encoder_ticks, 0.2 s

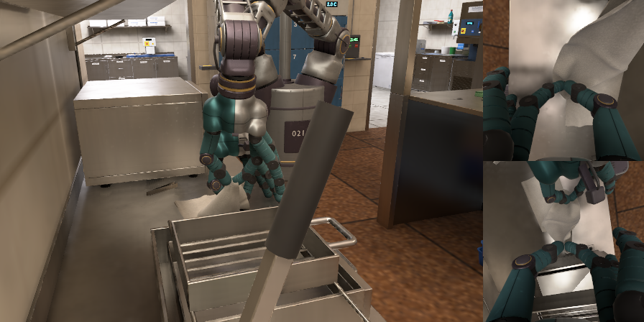R joints 14 55 -4 56 -20 80 -85, 749 -466 172, -28 0 -96, 23 97 -7, 0, tips 0 -13 233, 37 125 232, 0 14 236, -37 125 232. L joints -56 78 -13 74 -15 37 163, 598 -415 31, 21 0 -98, 17 -99 4, 0, tips 0 15 231, 37 -133 229, 0 -7 235, -37 -135 227. Torso joints 233. Camera 1651 -696 525, -91 26 -32, 28 96 -1
2210,2669,1999,2689,1815,2957,1084,0,0,-13,233,37,125,232,0,14,236,-37,125,232,1410,2937,1895,2892,1877,2468,3900,0,0,15,231,37,-133,229,0,-7,235,-37,-135,227,233

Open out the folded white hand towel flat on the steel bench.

2210,2668,1999,2690,1815,2956,1084,0,0,8,222,37,124,232,0,-18,220,-37,124,232,1407,2914,1898,2914,1867,2466,3874,0,0,-3,224,37,-129,230,0,22,220,-37,-128,231,233
